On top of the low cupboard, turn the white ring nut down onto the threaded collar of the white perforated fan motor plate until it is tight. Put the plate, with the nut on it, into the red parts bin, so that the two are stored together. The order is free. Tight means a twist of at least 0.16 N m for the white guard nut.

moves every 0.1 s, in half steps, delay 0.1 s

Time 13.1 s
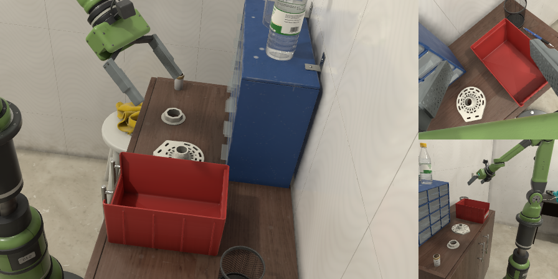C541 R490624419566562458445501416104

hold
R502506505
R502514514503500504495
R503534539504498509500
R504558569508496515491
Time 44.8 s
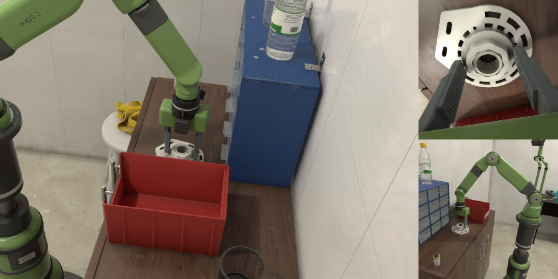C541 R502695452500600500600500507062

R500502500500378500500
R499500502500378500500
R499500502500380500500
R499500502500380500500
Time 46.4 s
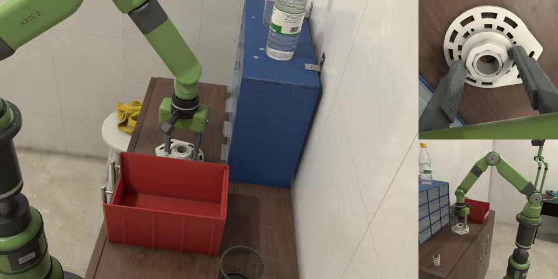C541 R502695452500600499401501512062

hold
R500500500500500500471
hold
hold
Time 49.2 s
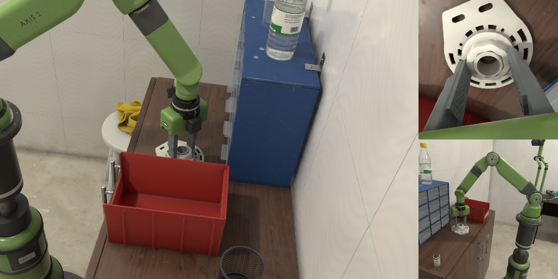C541 R502695453499600500581501558047

R501508498500548500500
R500500500500494500500
hold
hold
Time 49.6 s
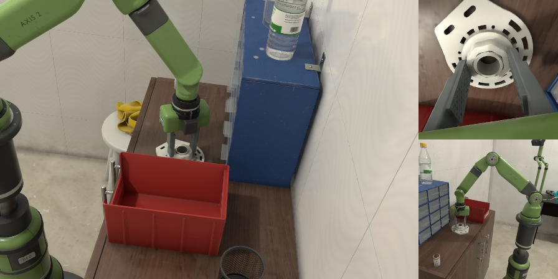C541 R502695452499600500589501546047

hold
hold
R500500500500518500500
R500500500500538500500
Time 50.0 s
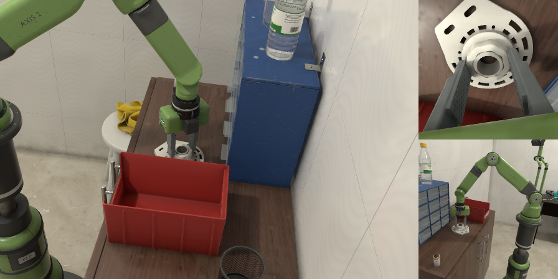C541 R502695453499600500588501547047

R500500500500568500500
R500500500500586500500
R500500500500598500500
R500500500500602500500
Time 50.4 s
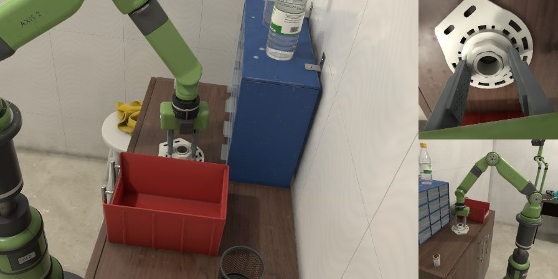C541 R502695453499600501600501498047

R500500500500602500500
R500500500500598500500
R500500500500582500500
R501500498500562500514
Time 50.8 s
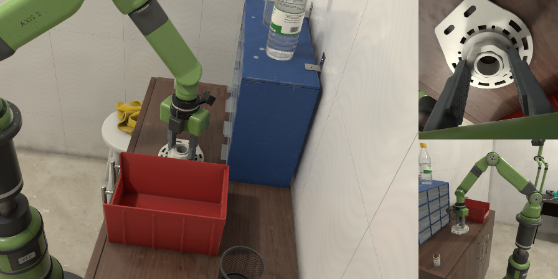C541 R502695453500600501584501445047

R500500500500536500500
R500500500500516500500
hold
R500500500501500498500
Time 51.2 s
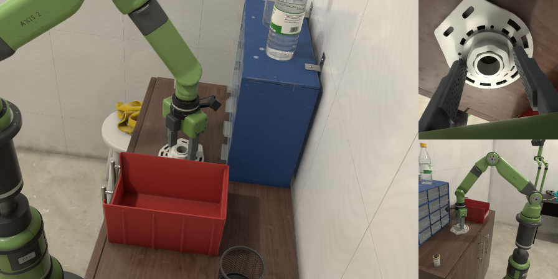C541 R502695452500600501570501428061

R501500498506500492500
R502498501513500487500
R502496501519500480500
R503496504522500478500
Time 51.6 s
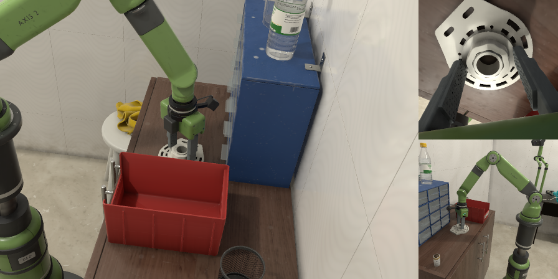C541 R502695453506600506570500428061

R501496503522500478500
R501498503520500478500
R501498503518500482500
R502498501514500485500
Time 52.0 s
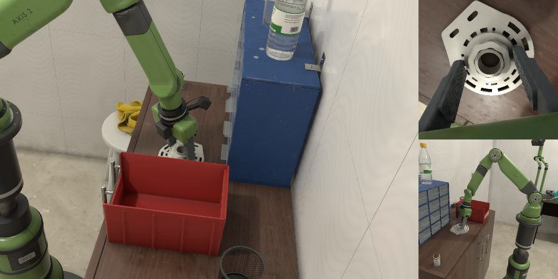C541 R502695453520596519570500428061

R502498501513500487500
R502498501514500485500
R502498501517500484500
R502498501518500482500
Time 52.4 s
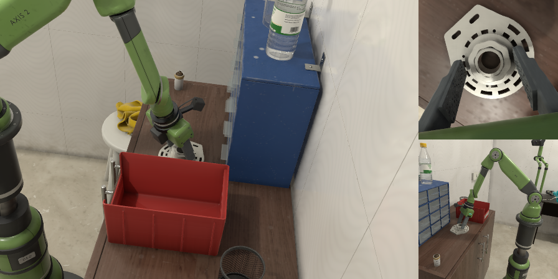C541 R502694453530591529569500428061

R504496502520500478500
R504496502521502477500
R504496502521502477500
R502498501518500478500
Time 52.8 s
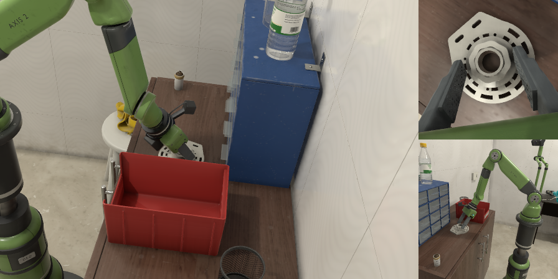C541 R503694454542581540569500427061

R502498501512500486500
hold
hold
R500500500500500500472
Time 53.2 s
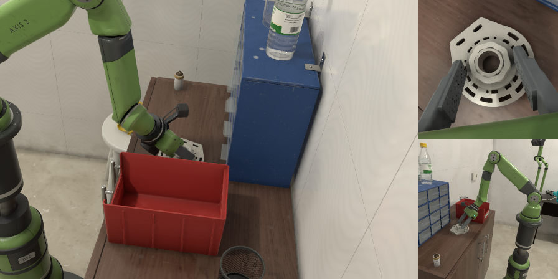C541 R503693454547577544568500427061

hold
hold
hold
hold
hold
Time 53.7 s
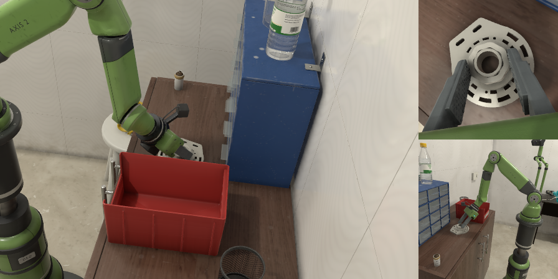C541 R503693454547577544568500427048

hold
hold
R501496498
R500488496500502500500
R502464492500508500500
